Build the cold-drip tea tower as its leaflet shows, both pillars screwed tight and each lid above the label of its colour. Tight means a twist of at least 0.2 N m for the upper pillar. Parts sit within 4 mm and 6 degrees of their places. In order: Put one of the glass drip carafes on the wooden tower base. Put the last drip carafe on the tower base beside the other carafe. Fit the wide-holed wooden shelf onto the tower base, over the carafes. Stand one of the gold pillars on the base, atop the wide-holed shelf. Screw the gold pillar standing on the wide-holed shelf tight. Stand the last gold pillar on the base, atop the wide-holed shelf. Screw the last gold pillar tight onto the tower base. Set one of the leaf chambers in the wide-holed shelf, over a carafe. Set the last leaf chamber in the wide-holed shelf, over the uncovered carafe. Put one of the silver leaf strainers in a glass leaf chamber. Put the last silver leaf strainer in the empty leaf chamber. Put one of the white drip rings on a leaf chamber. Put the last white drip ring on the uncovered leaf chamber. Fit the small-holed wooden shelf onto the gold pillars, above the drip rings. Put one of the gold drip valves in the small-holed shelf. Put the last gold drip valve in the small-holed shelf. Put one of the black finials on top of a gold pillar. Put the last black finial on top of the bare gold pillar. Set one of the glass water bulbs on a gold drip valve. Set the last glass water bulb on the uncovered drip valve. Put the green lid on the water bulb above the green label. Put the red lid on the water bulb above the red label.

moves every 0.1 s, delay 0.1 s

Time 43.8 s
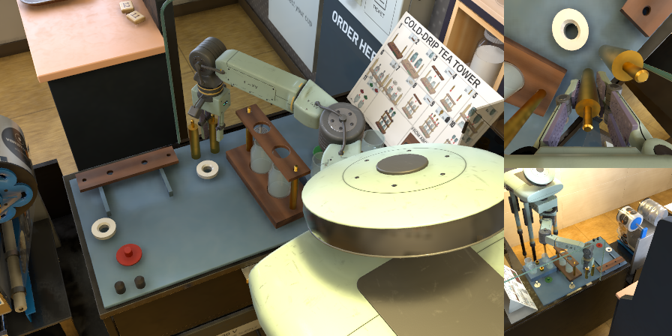C548 R478758516500600500415500552025e550705462

hold
hold
R500500500500500500490
R500496500
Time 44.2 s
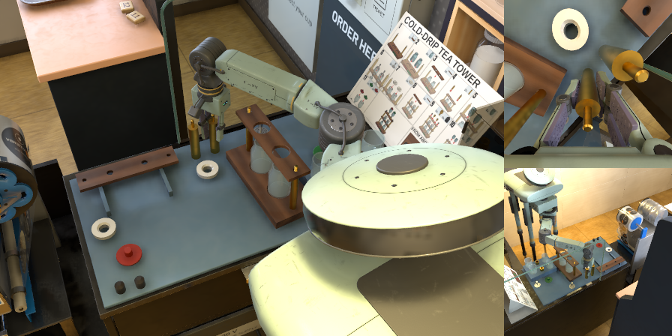C548 R478758516500600500415500552025e550705462

R500488500
R500476500500498500500
R501466500500494500500
R503455501500488500500
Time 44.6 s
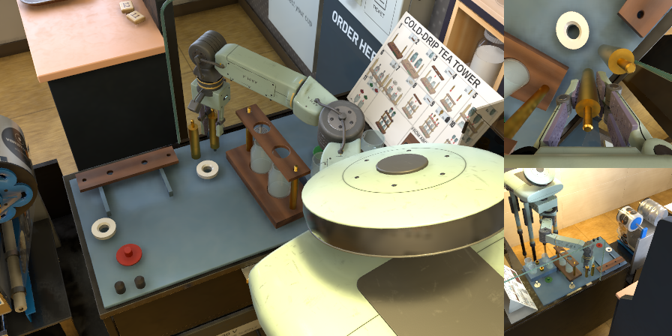C548 R478752516500600500414500550025e549703461

R507448502500482500500
R514446505501479500500
R523448508501477499500
R533455510500479499500
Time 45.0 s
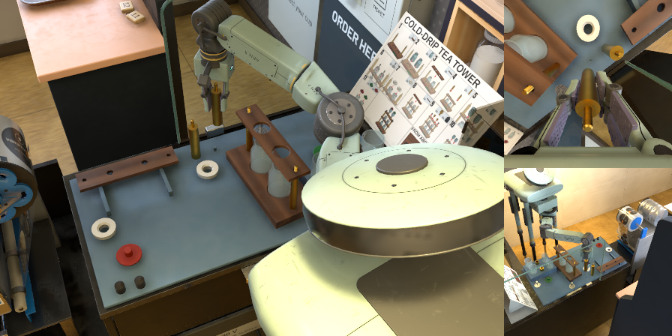C548 R482731517499600501404499527025e547695459

R541461511500481500500
R541466505500486500500
R532469492
R520474480
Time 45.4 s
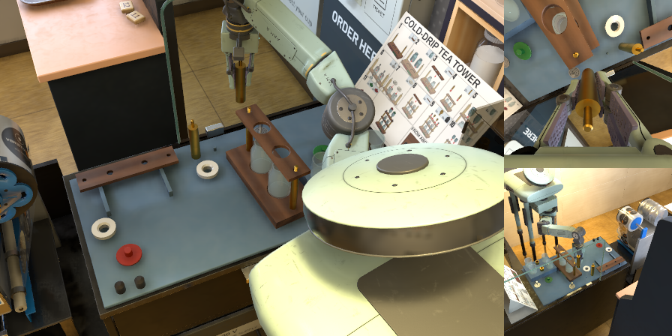C548 R498715520499600500400499503025e550689456

R509484474e521487488
R503496478
R500506488
R499510497
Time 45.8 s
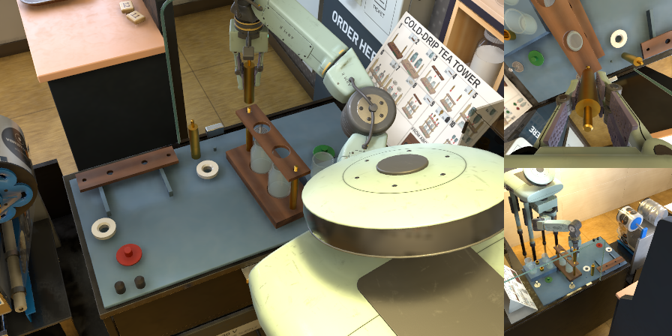C548 R502710511500600501400500503025e559684451

hold
R500502500
hold
hold
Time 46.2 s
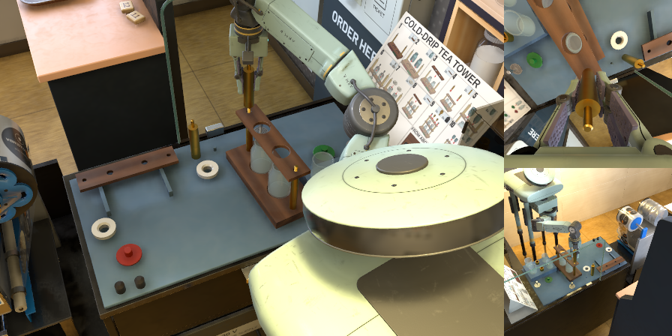C548 R502712510500600500400500503025e560685451

R500501500
R500503500
R500505500
R501505500
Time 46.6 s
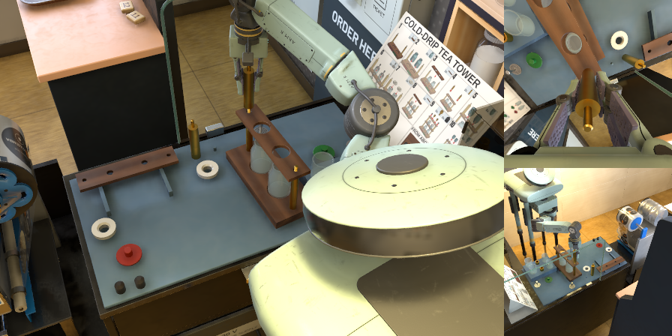C548 R501713510500600501400500503025e561686451

R501505500
R500505500
R499506500
R499506500
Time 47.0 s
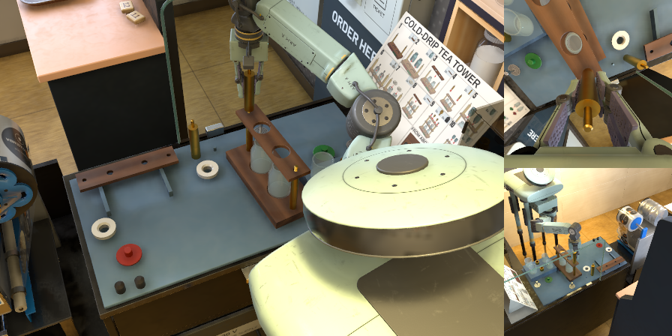C548 R502716510500600500400500503025e562687451

R500504500
hold
hold
R500503500500523500500
R500503500500547500500
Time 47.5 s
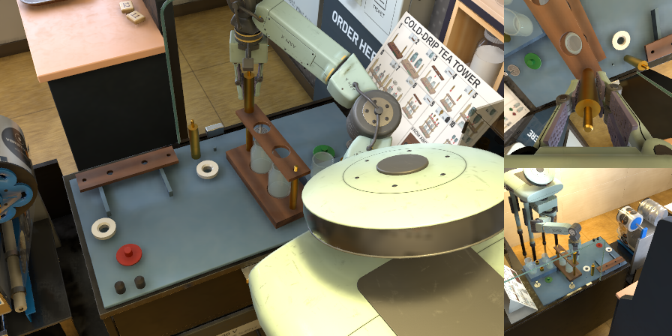C548 R502716510500600501400500503025e562687451

R500503500500558500500
R500503500500560500500
R500503500500559501500e501497498
R501503500500560501500
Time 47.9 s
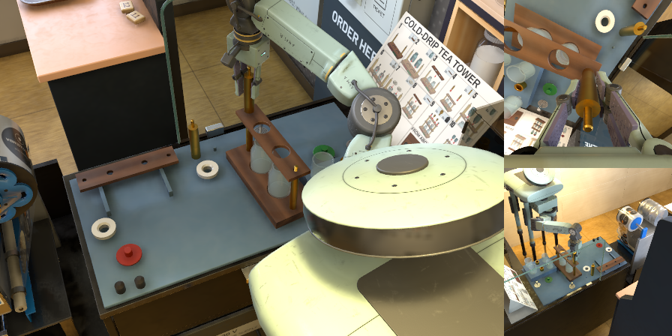C548 R501716510501600500427500569025e562684450

R501503500500560501500e502500500
R501503500500560500500e502502501
R501503500500560500500
R501503499499560500500e502503501
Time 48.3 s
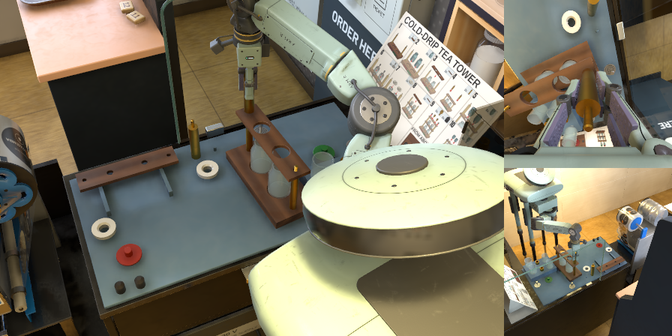C548 R501716511500600500503500600025e561684450

R501503499499561500500
R501503499499561500500e501502501
R501503499499559500500e501502501
R501503498499560500500e503502500
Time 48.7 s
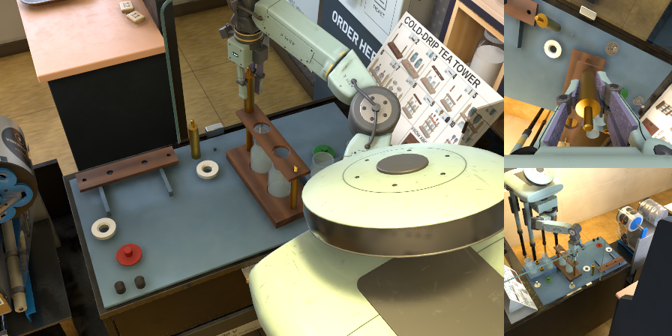C548 R501716511500600500577500564025e561683449

R500503498499560501500e503503501
R500503498499559501500
R500503498499560501500e503502500
R500503498499560501500e503502500
